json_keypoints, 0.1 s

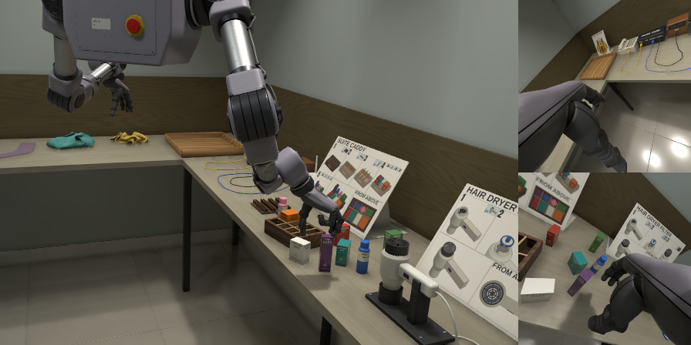R 156 -466 143, 2 1 -100, 48 -88 0, 67, tips 15 6 124, 24 88 125, 5 88 125, -11 40 66, -27 37 60. L 592 424 326, 0 0 -100, -100 0 0, 96, tips 15 12 123, 26 -105 124, 5 -106 125, -16 -106 122, -40 -102 103. Base. Camera -1123 -677 668, 92 28 -28, 30 -95 5
{"right": {"points": [153.5, -467.3, 263.1, 134.6, -428.4, 143.1, 176.5, -504.3, 143.2], "thumb": [14.6, 5.9, 124.1], "index": [24.2, 87.6, 125.2], "middle": [5.0, 87.6, 125.4], "ring": [-11.3, 40.0, 65.9], "little": [-27.0, 37.5, 59.5]}, "left": {"points": [592.0, 424.2, 446.3, 534.0, 424.2, 326.3, 650.0, 424.2, 326.2], "thumb": [15.0, 12.0, 123.1], "index": [25.9, -105.4, 124.4], "middle": [5.0, -106.2, 125.3], "ring": [-16.1, -106.3, 121.7], "little": [-39.7, -102.0, 103.2]}, "base": [0.0, 0.0, 0.000]}

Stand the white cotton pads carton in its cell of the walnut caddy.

{"right": {"points": [173.8, -452.9, 263.2, 161.9, -410.7, 143.1, 188.9, -494.8, 143.3], "thumb": [14.6, 5.1, 124.0], "index": [24.1, 88.8, 125.1], "middle": [5.0, 88.8, 125.4], "ring": [-11.3, 39.7, 65.8], "little": [-27.0, 37.5, 59.6]}, "left": {"points": [592.6, 424.8, 446.5, 534.6, 424.8, 326.5, 650.6, 424.9, 326.5]}, "base": [-0.1, 0.0, 0.000]}
